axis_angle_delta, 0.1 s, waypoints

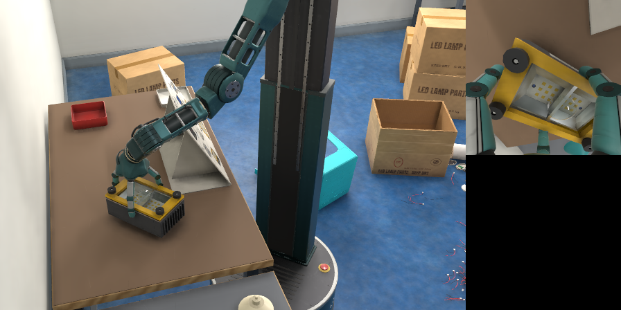R 473 -276 78, 0 -1 -100, 8 100 -1, 134, tips 0 -78 153, 64 37 154, -64 37 154. Base. Camera 1452 530 1117, -73 -36 -58, -44 90 0

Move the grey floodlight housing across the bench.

position: 1.6 3.6 0.7; rotation: 0.16 -0.06 0.99 8.4; gripper: 11.9; thumb: 0.0 0.7 0.1; index: -5.5 -3.2 -0.8; middle: 5.5 -3.2 -0.7
base: 0.1 0.0 0.0
